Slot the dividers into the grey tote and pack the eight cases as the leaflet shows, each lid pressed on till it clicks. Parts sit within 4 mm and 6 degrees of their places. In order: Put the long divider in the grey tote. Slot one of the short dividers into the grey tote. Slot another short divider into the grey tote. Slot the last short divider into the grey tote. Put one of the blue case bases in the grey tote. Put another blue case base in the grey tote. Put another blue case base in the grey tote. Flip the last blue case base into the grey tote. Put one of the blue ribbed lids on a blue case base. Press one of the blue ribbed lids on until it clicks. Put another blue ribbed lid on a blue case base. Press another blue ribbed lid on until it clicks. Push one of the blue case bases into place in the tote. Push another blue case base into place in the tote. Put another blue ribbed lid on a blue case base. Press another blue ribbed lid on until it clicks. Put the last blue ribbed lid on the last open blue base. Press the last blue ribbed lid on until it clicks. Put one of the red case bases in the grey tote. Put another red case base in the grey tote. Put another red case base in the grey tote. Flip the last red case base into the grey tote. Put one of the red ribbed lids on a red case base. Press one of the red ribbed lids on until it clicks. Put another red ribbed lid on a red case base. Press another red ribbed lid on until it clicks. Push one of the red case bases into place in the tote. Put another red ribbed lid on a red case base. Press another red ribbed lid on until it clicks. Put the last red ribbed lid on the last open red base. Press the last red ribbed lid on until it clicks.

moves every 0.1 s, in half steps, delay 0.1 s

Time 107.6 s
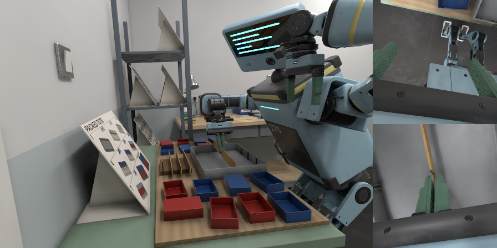C509 R537570479504591458401499488002e530522579 L585514411500600500491500600110e632481353

hold
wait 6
R500502500
R500504500499502498500
R498508501497502500500
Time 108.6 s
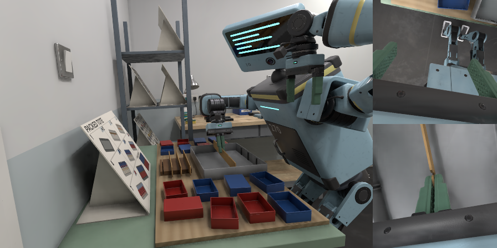C509 R537571479505590458401499488002e530522579 L585514411500600500491500600110e632481353

R498510501497500500500
R498510501497500500500
R498510501494502499500e504504509
R500512503
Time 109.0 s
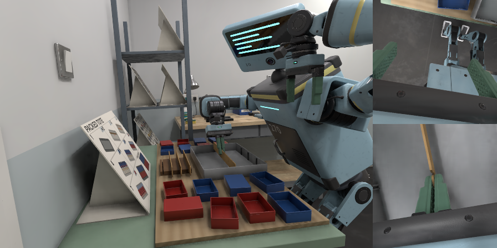C509 R536573479505589455401500488002e531524581 L585514410500600500491500600110e632481353

R501510502
R500510500500500500500
R500510500
R500510500
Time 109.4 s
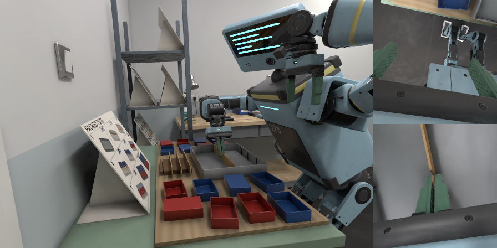C509 R536575480505589454401500488002e531525582 L585514410500600500491500600110e632481353

R500508500
R500508500
R500508500
hold
R500510500
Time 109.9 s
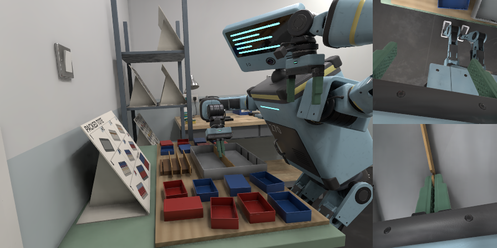C509 R536576480505588454401500488002e531526582 L585514411500600500491500600110e632481353

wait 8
R500508500
R500504500
R500502500
R501498502
R501496502
R500494500
hold
hold
